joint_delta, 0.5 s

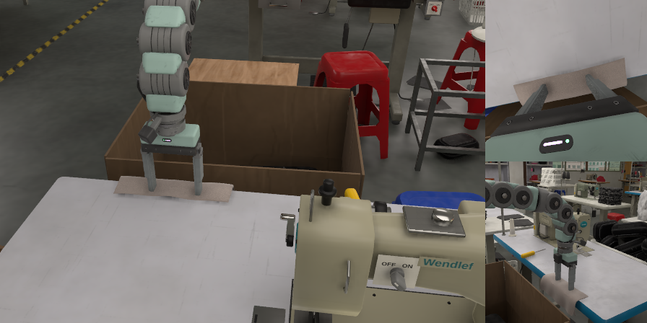R joints 29 31 -15 -3 1 -26 1, 769 -80 14, 0 0 -100, 0 -100 0, 90. Torso joints 194. Base. Camera 1592 184 641, -83 -12 -55, -14 99 0

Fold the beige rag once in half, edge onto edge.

R502500498498500504501500 B513500500
